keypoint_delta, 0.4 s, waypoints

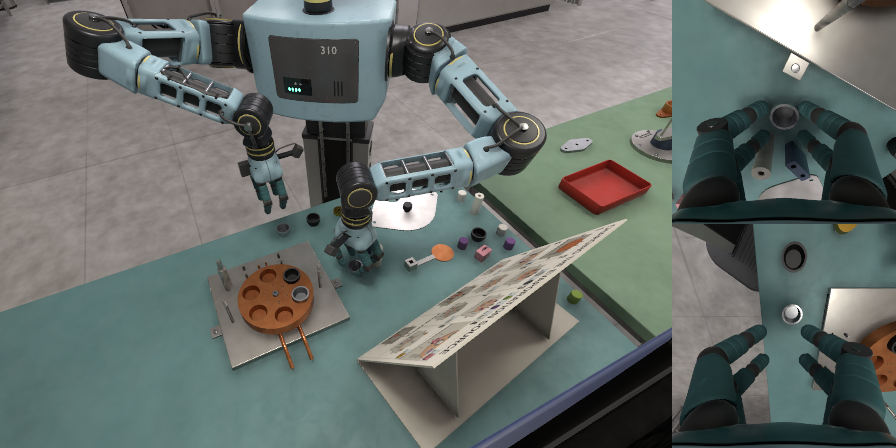R -172 594 654, 0 100 0, 43 0 -90, 34, tips 19 -25 131, 19 25 131, -19 25 131, -19 -25 131. L 23 666 521, 0 100 0, -77 0 63, 30, tips 19 23 131, 19 -24 131, -19 -24 131, -19 23 131. Base. Camera 1555, -2 72 69, 100 3 0

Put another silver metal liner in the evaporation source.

R500500500498500504502500496i500500500m500500500r500500500 L500516500523501481477501519t500490499i500510499m500509499r500490499 B500500500
